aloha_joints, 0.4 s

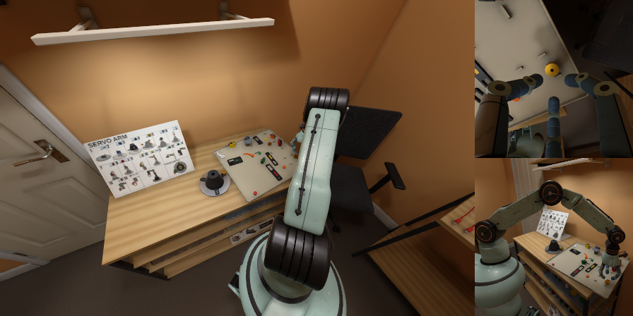R joints 71 56 72 7 50 93, 191 -592 875, 0 -1 -100, -98 -21 0, 36, tips 0 -26 147, 22 13 147, -22 13 147. Torso joints 302. Base. Head -48 48. Camera 23 152 1553, 45 -50 -74, -74 -67 0
[1.231, 0.970, 1.264, 0.124, 0.870, 1.620, 0.25, 0.000, -0.026, 0.147, 0.022, 0.013, 0.147, -0.022, 0.013, 0.147, 0.302, 0.000, 0.000, 0.000, -0.839, 0.839]

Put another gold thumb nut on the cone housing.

[1.228, 0.982, 1.253, 0.122, 0.870, 1.805, 0.28, 0.000, -0.028, 0.147, 0.025, 0.014, 0.147, -0.025, 0.014, 0.147, 0.302, 0.000, 0.000, 0.000, -0.839, 0.839]
